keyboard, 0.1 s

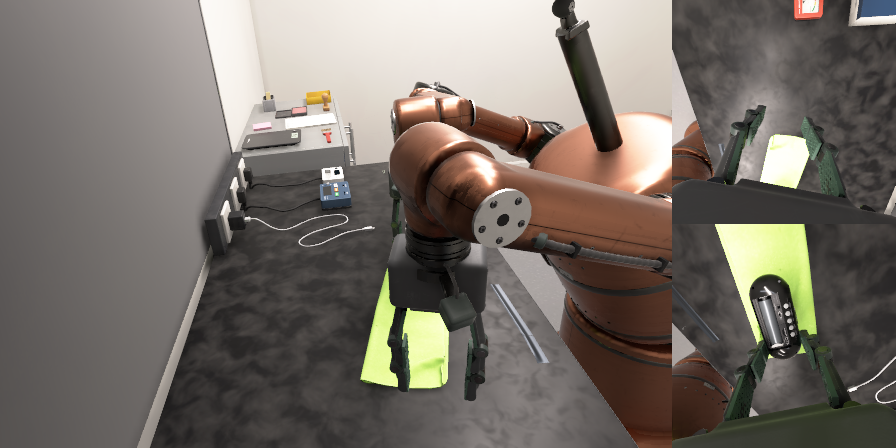R 119 499 797, 1 100 1, -98 1 19, 55. L 79 429 388, 0 100 0, -97 0 25, 65. Camera 580, -5 48 88, 100 10 0

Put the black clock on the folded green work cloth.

R> a3 f7 s16 e1 x9
